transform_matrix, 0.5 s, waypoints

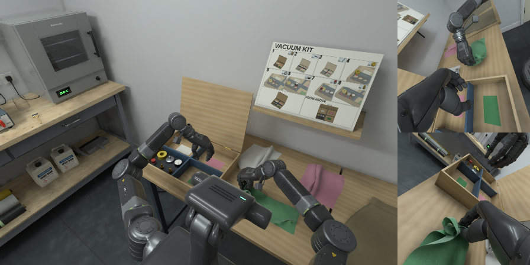R 542 126 53, 0 5 -100, -1 100 5, 0, tips 11 37 124, 21 50 125, 4 52 126, -13 49 123, -28 49 109. L 498 328 183, -1 0 -100, -47 88 0, 31, tips 15 -23 124, 21 -70 125, 4 -70 126, -13 -71 122, -27 -72 109. Base. Camera -95 -133 903, 62 50 -60, 59 -81 -6
right matrix: -1.000 -0.005 0.003 0.542 -0.005 0.999 0.049 0.126 -0.003 0.049 -0.999 0.053; gripper: 0.000; thumb: 0.011 0.037 0.124; index: 0.021 0.050 0.125; middle: 0.004 0.052 0.126; ring: -0.013 0.049 0.123; little: -0.028 0.049 0.109
left matrix: -0.880 -0.474 -0.009 0.498 -0.474 0.880 0.000 0.328 0.008 0.004 -1.000 0.183; gripper: 0.031; thumb: 0.015 -0.023 0.124; index: 0.021 -0.070 0.125; middle: 0.004 -0.070 0.126; ring: -0.013 -0.071 0.122; little: -0.027 -0.072 0.109
base: 0.000 0.000 0.000

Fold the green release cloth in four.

right matrix: -1.000 -0.001 -0.008 0.544 -0.001 0.997 0.071 0.118 0.008 0.071 -0.997 0.063; thumb: 0.018 0.061 0.115; index: 0.020 0.036 0.120; middle: 0.004 0.045 0.123; ring: -0.013 0.047 0.122
left matrix: -0.880 -0.474 -0.009 0.498 -0.474 0.880 -0.001 0.328 0.009 0.004 -1.000 0.182; gripper: 0.032; index: 0.021 -0.071 0.126; middle: 0.004 -0.069 0.125; ring: -0.012 -0.071 0.121; little: -0.027 -0.073 0.109
base: 0.000 0.000 0.001
